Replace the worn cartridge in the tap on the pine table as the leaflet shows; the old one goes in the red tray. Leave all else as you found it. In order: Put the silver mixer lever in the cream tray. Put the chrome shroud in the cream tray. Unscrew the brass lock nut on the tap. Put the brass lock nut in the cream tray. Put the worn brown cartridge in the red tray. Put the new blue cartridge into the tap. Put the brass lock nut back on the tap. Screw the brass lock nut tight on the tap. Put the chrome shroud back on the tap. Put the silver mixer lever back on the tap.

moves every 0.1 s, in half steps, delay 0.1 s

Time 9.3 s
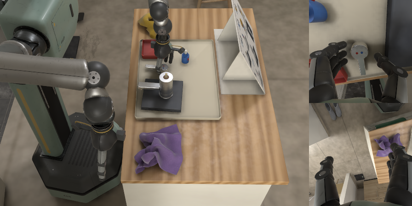C553 R461745391500600500521500598126t500425645i523574647m500574647r477574647e389669411 L503812543500600500466500406064t500542645i523460647m500460647r477461647e488701604

L500436482500508500500
L503424466500510500500
L503422451500514500500
L501424439500518500500m500499500
L502428428500518500500
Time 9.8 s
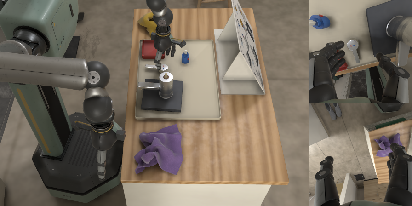C553 R461745391500600500521500598126t500425645i523574647m500574647r477574647e389669411 L504794534501600500456500410073t500547645i523456647m500456647r477456647e485692600

L505434422500518500500
L505444420500518500500e484470419
L504452421500516500500
L501466431500512500500
L502480443500508500500
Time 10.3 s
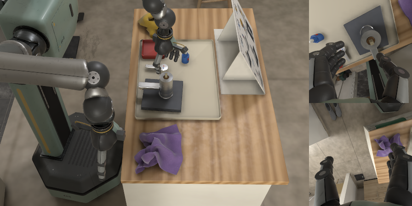C553 R461745391500600500521500598126t500425645i523574647m500574647r477574647e389669411 L505779514500600500443501418074t500547645i523456647m500455647r477456647e481683581

L503496466
L503510485499502498500
L500510497
hold
hold
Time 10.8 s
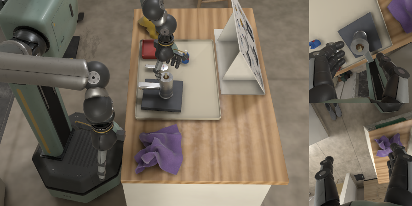C553 R462745391500600500521500598126t500425645i523574647m500574647r477574647e389669411 L506779505501600500440501420074t500547645i523456647m500455647r477456647e480683572

hold
L498512501
L500526503
L498532504
L498530504
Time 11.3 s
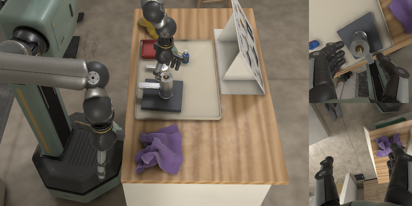C553 R461745391500600500521500598126t500425645i523574647m500574647r477574647e389669411 L506782505501600501440501420074t500547645i523456647m500455647r477456647e480685572

L498532504
L498532504t500498500i500501500m500502500r500502500
L500528503t500494500i500505500m500505500r500505500
L500518503t500491500i500508500m500509500r500509500
L498506501t500488500i500511500m500511500r500511500
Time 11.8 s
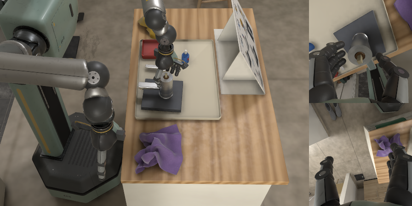C553 R461745391500600500521500598126t500425645i523574647m500574647r477574647e389669411 L506791505501600500440501420069t500544645i523458647m500458647r477458647e483690571

L497500503t500488500i500512500m500512500r500512500
Lt500488500i500512500m500512500r500512500
Lt500488500i500512500m500499500r500512500
Lt500496499i500501499m500503499r500501499
Lt500486496i500503498m500510497r500503498
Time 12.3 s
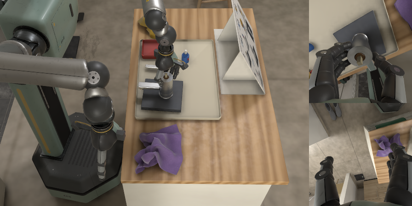C553 R461745391500600500521500598126t500425645i523574647m500574647r477574647e389669411 L506791505501600500440501420052t500533645i523473647m500464647r477473647e483690571

Lt500477492i500509497m500517496r500508497
Lt500475491i500511497m500518496r500511497
L498496504t500474491i500513497m500520496r500512497
L498482504m500521496
L498464504
L498452501
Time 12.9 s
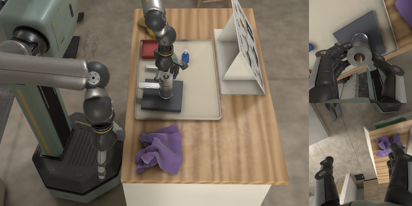C553 R461745391500600500521500598126t500425645i523574647m500574647r477574647e389669411 L506790505501600500440501420049t500531644i523473646m500465647r477474646e483690571

L498450501
L498450501
L501454502
L520470504500502500500
L542494506
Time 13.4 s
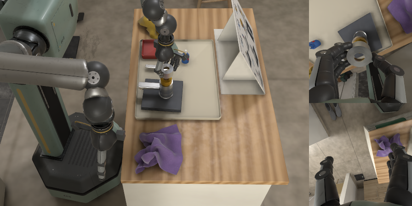C553 R461745391500600500521500598126t500425645i523574647m500574647r477574647e389669411 L506778505501600500440501420049t500531644i523473646m500465647r477474646e479683573

L569518507500504503500
L585538507500506500500
L587554507500508500500
L582562507499510498500
L575572507499510498500
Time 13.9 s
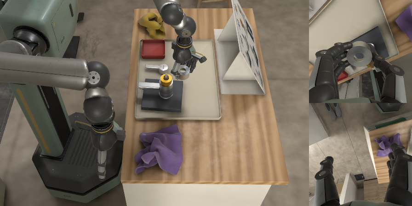C553 R462745391500600500521500598126t500425645i523574647m500574647r477574647e389669411 L525784506499600500436500423049t500531644i523473646m500465647r477474646e481690565

L563578507499508498500
L548586504500506497500
L535588501500506497500
L517576501
L505560503499502498500
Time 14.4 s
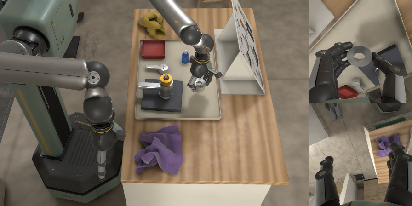C553 R461745391500600500521500598126t500425645i523574647m500574647r477574647e389669411 L541806506499600501431500428049t500531644i523473646m500465647r477474646e484710554

L498540504
L495526504t500480494i500508498m500516497r500508498
L498510504t500493499i500503500m500505500r500503500
L498502504t500501500i500499500m500499500r500499500
hold
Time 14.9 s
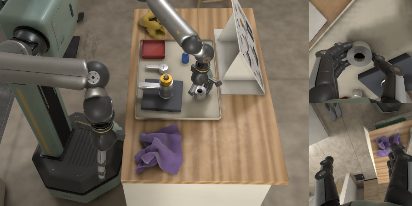C553 R461745391500600500521500598126t500425645i523574647m500574647r477574647e389669411 L542817506500600500430500429049t500531644i523473646m500465647r477474646e485717553

Li500499500m500499500r500499500
Lt500501500i500499500r500499500
Lt500502500i500497500m500497500r500497500
Lt500507500i500490500m500493500r500490500
Lt500512500i500484500m500490500r500484500
Lt500512500i500485500m500490499r500485500
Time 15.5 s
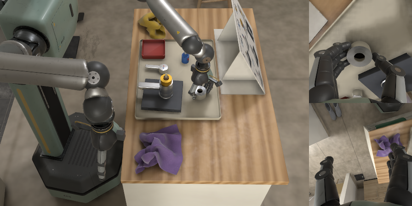C553 R461745391500600500521500598126t500425645i523574647m500574647r477574647e389669411 L542817506500600500430500428057t500535645i523469646m500461647r477469646e485717553

Lt500508500i500491500m500494499
Lm500498499r500496500
Lm500501500
Lm500502500
Lm500503500
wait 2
L497480503
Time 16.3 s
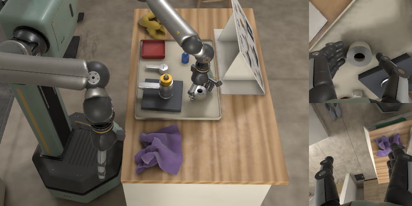C553 R461745391500600500521500598126t500425645i523574647m500574647r477574647e389669411 L542817506500600500430500428074t500546645i523455646m500454646r477455646e485717553

L495462504t500498500i500502500m500502500r500503500
L495454504500502500500i500501500r500502500
L491454505500504500500t500491500i500505500m500505500r500505500
L480442504500508500500t500497500i500503500m500503500r500502500
L463432503500514500500t500494500i500504500m500504500r500504500
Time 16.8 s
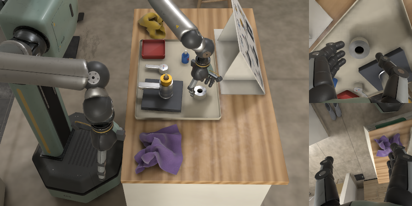C553 R461745391500600500521500598126t500425645i523574647m500574647r477574647e389669411 L542808507500600500429500430070t500544645i523457646m500457646r477457646e484710555

L445424500500518500500t500501500i500501500m500501500r500500501
L432422497500522500500
L424422497500526500500
L422428498500528503500
L421434499500526503500
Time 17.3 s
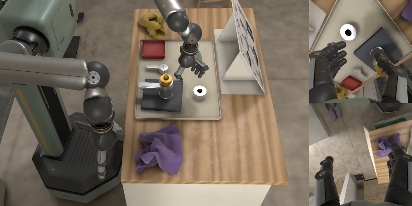C553 R461745391500600500521500598126t500425645i523574647m500574647r477574647e389669411 L527788506501600500417501444065t500542645i523460646m500459646r477459647e481690564

L425444501501522502500
L431460499501518502500
L443480498500512503500
L463504500498506501500
L482518500
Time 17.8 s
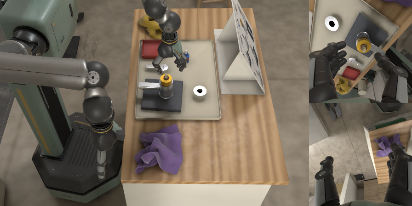C553 R461745391500600500521500598126t500425645i523574647m500574647r477574647e389669411 L508776505500600500408501461065t500542645i523460646m500459646r477459647e475677570

L494516502
hold
hold
L497496503500502500500
hold
